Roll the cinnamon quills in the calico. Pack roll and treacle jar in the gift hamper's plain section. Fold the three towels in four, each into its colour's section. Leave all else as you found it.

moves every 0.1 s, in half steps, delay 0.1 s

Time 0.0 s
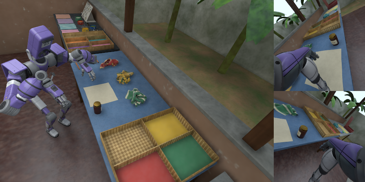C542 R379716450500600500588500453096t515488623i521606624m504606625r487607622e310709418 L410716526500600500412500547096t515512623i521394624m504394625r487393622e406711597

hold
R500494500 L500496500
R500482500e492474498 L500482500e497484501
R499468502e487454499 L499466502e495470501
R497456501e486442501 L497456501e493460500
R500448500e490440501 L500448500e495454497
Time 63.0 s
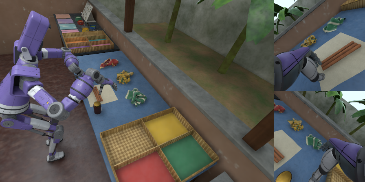C542 R463692460501600500580500560096t515488623i521606624m504606625r487607622e405677391 L410738530500600501411500455030t515475625i521431626m504431625r487430622e347692583

R492500533 L493500531 B496485501
R493500528500502500500e511498516 L493500528 B496485501
R492500525e509496512 L492500525 B497486501
R495500525 L495500525 B497487500
R495500525 L497500526500502500500 B497487500
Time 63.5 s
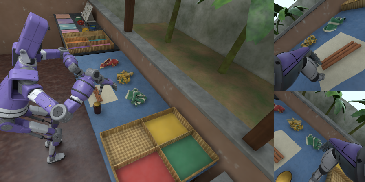C542 R463692461500600500580500560096t515488623i521606624m504606625r487607622e410677388 L409738530500600501411500454030t515475625i521431626m504431625r487430622e343691580

R495500520 L495500520 B497489500
R493500519 L493500519 B498490500
R496500519 L494500518 B498491500
R497500517 L497500517 B498491501
R497500512 L497500512 B498493501
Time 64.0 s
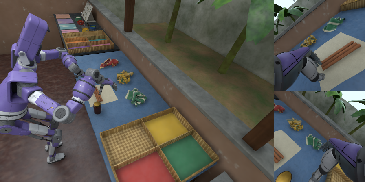C542 R464692461500600500580500560096t515488623i521606624m504606625r487607622e414678386 L410738530500600501411500455030t515475625i521431626m504431625r487430622e339690577

R497500510 L497500512 B499494500
R497500510 L497500510 B499496500
R498500508 L499500506 B499497500
hold
L499500502
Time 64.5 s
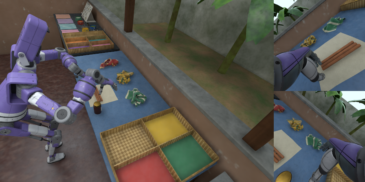C542 R463692460500600500580500560096t515488623i521606624m504606625r487607622e416678385 L410738530500600501411500455030t515475625i521431626m504431625r487430622e337690576

hold
hold
hold
R493504505t500501500i500499500m500498500r500498500
R485510514500502500500t500507501i500493501m500493500r500493500 L498502499
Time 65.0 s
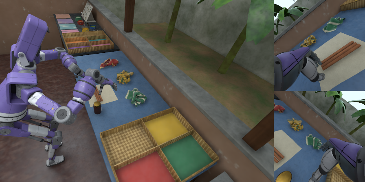C542 R463692461500600500580500560096t515488623i521605624m504606625r487606622e416678385 L409738530500600501411500455030t515475625i521431626m504431625r487430622e337690576

R473520526500504500500t500504501i500495501m500498500 L497504501
R464528534501504498500t500514503i500492502m500494500r500492500 L496506500501500498500
R454538543501504498500t500506500i500495500r500498500 L495506501
R447544548501506498500t500508500i500492500m500491500r500494500 L493506500501500498500
R439550552500508500500t500507499i500491499m500488500r500490500 L493506500499500497500
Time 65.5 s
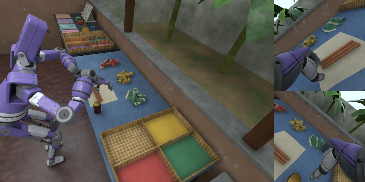C542 R454699469502600500582498557081t515500625i521595626m504599625r488598622e417681387 L408739530501600501411501455030t515475625i521431626m504431625r487430622e336690576

R438552554503508499500t500510500i500490500m500488500r500488500 L493508500
R437558556503506499500t500511500i500489500m500488500r500488500 L493510500501500498500
R439558552501506498500t500505500i500497500m500499500r500494500 L493508500
R445558547500506500500t500514499i500492500m500497500r500495500e505530542 L493508500501500498500
R449558540500506500500t500501500i500497500m500496500r500497500 L496510500
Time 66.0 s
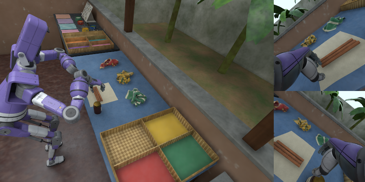C542 R437715484503600502586497551055t515513625i521582626m504585625r488583622e419692399 L406741530502600502411503455030t515475625i521431626m504431625r487430622e334692576

R460552530500506500500t500504500i500491500m500489500r500492500 L496510500
R470548520t500502500i500495500m500488500r500489500 L496510500
R477548512500502500500i500494500m500493500r500495500 L496510500
R484548504500502500500i500494500m500495500r500495500 L497512498
R487550502t500504500m500497500 L498514499
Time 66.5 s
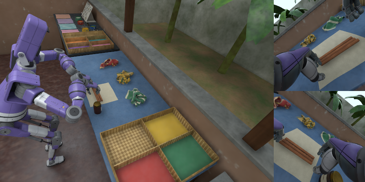C542 R429727489503600501588497548039t515519624i521573626m504573625r488573622e418698404 L405744530503600502411503455030t515475625i521431626m504431625r487430622e333693576

R488552500500502500500t500504500m500497500r500497500 L498514499
R488552500t500504500 L498516499
R488554500500502500500t500504499i500497499m500498499e490520494 L498516499
R491550499t500502500i500500499m500499500 L498516499
R491546499501502498500i500501500 L498514499
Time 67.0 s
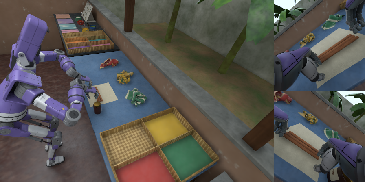C542 R426741489503600501589497546029t515524624i521568625m504569625r488570622e415705403 L405748529503600502411503455030t515475625i521431626m504431625r487430622e333695576

R493540500 L498512499
R494536499500502500500r500499500 L498512499
R497526498i500499500 L498510499
R498516499
L500502500
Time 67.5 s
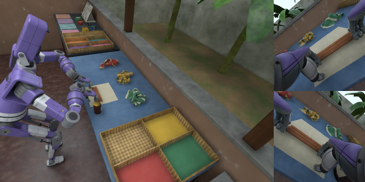C542 R424750489503600501589496545029t515524624i521569625m504569625r488569622e412709402 L405751529503600502411503455030t515475625i521431626m504431625r487430622e332697575

R500502500
hold
hold
R500504500 L500502500
R500508500 L498506499
R500512500 L498512499
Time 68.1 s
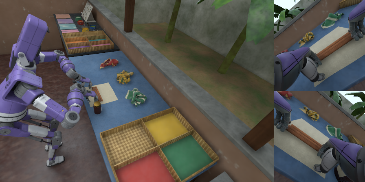C542 R424751489503600501589496545029t515524624i521569625m504569625r488569622e411710402 L405751529503600502411503455030t515475625i521431626m504431625r487430622e332697575

R500514500 L500514500
R500514500 L500512500
R500510500 L499510502e499498502
Rt500501500
L499506502500500500500
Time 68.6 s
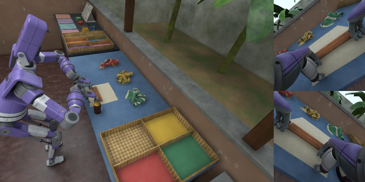C542 R424754489503600502589496545029t515524624i521569625m504569625r488569622e411711402 L404754529503600502411503455030t516475625i521431626m504431625r487430622e332698575

Lt499500500
hold
Rt500502500i500498500m500498500r500498500 Lt499498500i500503500m500502501r500503500
R503506499t500504500m500499500r500494500 L502504501t500496499i500503499m500501500r500506500
Rt501510498i500495499m500497499 Lt500492498i500506498m500502499r500506500
Rt501515496i500493498m500496498r500495500 Lt501487497i500507498m500503499r500505500
Rt501513497m500496499 Lt501488497i500506499m500503499
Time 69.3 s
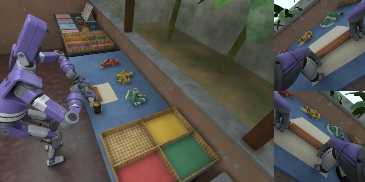C542 R424754489503600502589497545025t515526624i521567625m504567625r488565622e411711402 L404754529503600502411503455024t515472624i521434625m504432625r487435622e332698575

R502504501t501511497i500494498m500496499r500498500 L502502501t501485496i500508498m500504499
R502502501t501510497i500494499m500496500 L502500501t502483494i499510497m500506498r500501500
R503500502t502515494i500491497m500494498r500498500 L503500502t501485494i499510497m500506498r500502500
R503500502t501513495i499491498m500494499r500498500 L503498502t498512505i500496503m500501502r500501500
R505500503m500495499r500497500 L503498502m500500503
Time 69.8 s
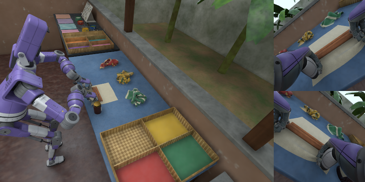C542 R425755489503600501589496545000t517545620i521558623m504559623r488561622e411711402 L405754530503600502411503455000t516453619i520444623m504440623r487439622e332698575

R505500503t501513495i499490497r500497500 L505498503t500509504i501496501m500497502r500503500
R506500501i500489496m500496499r500496500 L505500503t500503502i500500501m500501501r500502500
Rt502515493i500488496m500495499 L506500501t500498500i500502500m500501500r500505500
R503500502t502516493i500487496r500497500 Lt501489496i500507498m500504498r500504500
R503500502t502515493 L503502502t503478491i499513495m500508497r500505500
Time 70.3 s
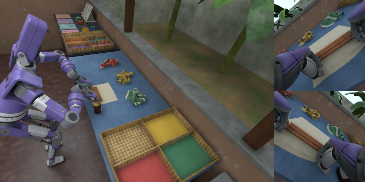C542 R426754490503600501589496545000t516545620i521558624m504556623r488556622e411711402 L406754530503600502411503455010t515465624i521441625m504439626r487441622e332698575

Rt502514494m500496499r500498500 Lt502480491
R502502501t501513495i499489496r500498500 Lt502486495
Rt502515493i499487495m501495498 Lt500510504i501497501m500498502r500503500
Rt502519491i499485494m501494498r500498500 Lt500507504i501501501m500501502r500503500
Rt502520490i499484494 L502500501t500504503r500506500
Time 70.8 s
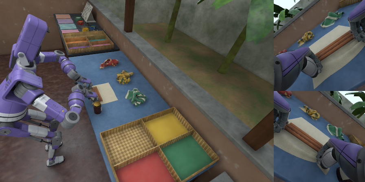C542 R427754490503600502589496545000t516545621i521557625m504555624r488554622e411711402 L406754530503600502411503455000t515454621i520445624m504445624r487447622e332698575

Lm500504501r500505500
Rt503521490i497484494m500494497r500499500 Lt500497501i500504501m500505500
Rm500493497r500499500 Lt500496500m500505500
Ri498484493 Lt500495500i500506499m500505499
Rt504521489i500483492m501492497r500499500 Lm500502499
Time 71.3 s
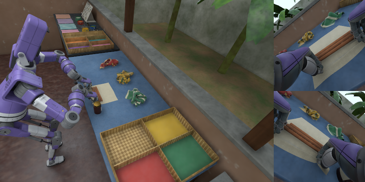C542 R427754490503600502589496545000t514546621i520556625m504554624r488552622e411711402 L407754530503600502411503455000t515458625i521447627m504449626r487453622e332698575

Rt504522489r500499500 Lt501487495i499510496m500504498
Lt503476488i498516493m500507496
Rr500499500 Lt504468483i497520491m501509495
Ri497483493 Lm501509495
Lt505473485
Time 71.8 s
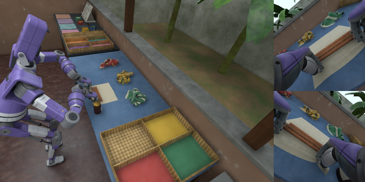C542 R427754490504600502589496545000t516546622i523555625m505554625r488550622e411711402 L407754530503600502411503455000t514453623i523449626m504451625r487453622e332698575

hold
Rm500492496r500499500 L500500500t505474486
L498496499501500498500t504483491i497513494m501504497r500498500
L497494498502500497500t502496498i498505498m501500499r500496500
Rt503523488 L495492497503500495500t501511501i499493500m500493500r500487501
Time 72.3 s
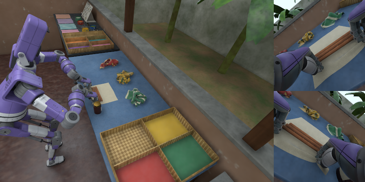C542 R427754490504600502589496545000t516546622i524554625m504553625r488549622e411710402 L406753530504600502411505455000t514453623i522449626m503451625r487452622e332698575

L495492497t501506501i500498499m500496500r500495500
L493496496501500498500t501510501i500492500m500492500r500493500
L492500498t501504501i500497500m500497501r500499499
L490502497t500508500i500493500m500492500r500493499
L493502496t500511501i500490500m500489501r500489500
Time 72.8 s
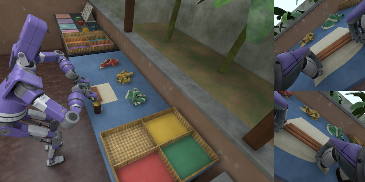C542 R427754490504600502589496545000t516546622i524554625m504553624r488549622e411710402 L404752529506600504411507455007t515464624i521442625m504442625r487442621e331698575

L497504498t500511500i500489500m500489500r500489500
L500506500
L500508500
L500510500
L500508500t500501500
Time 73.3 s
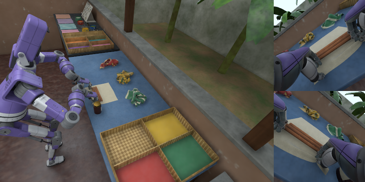C542 R427754490504600502589496545000t516546622i524554625m504553624r488549622e411710402 L404754529506600504411507455028t515475624i521431625m504431625r487431621e331699575

L499508502
hold
L501508503500500500500
hold
Lt501501501
Lt501499501i500502500m500502500r500502500
Lt501497500m500501500
Lt501491498i499506499m500503499r500503500
L502510501t502484496i499509498m500505499
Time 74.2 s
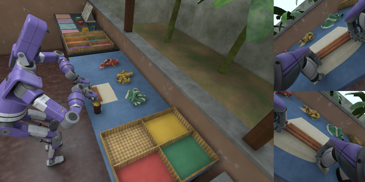C542 R427754490504600502589496545000t516546622i524554625m504553624r488549622e411710402 L404754529506600503411507456027t515475624i521432625m504433625r487432621e331699575

L503508502t502483496i499509498r500503500
L505506503t502481494i500510497m501506498r500505500
Lt501485495i500509497m501506498r500506500
L503502502i500507498m500505499r500506500
L503500502t501493497i500507498m500504499
